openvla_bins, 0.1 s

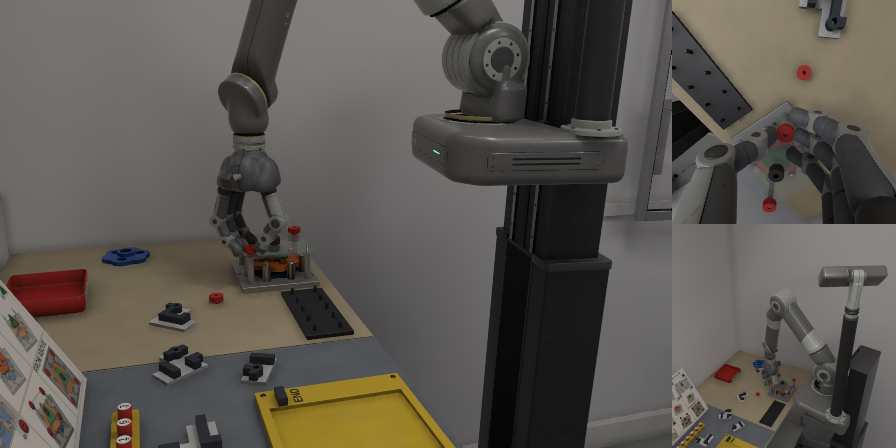R -160 34 1212, -2 96 28, -94 -11 33, 20, tips 0 -20 174, 30 15 176, 0 23 178, -30 14 176. Base. Camera 467, 2 -96 -28

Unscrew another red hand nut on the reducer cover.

128 128 128 128 86 115 8 128 128 128 128 128 128 128 127 128 128 128 128 128 128 128
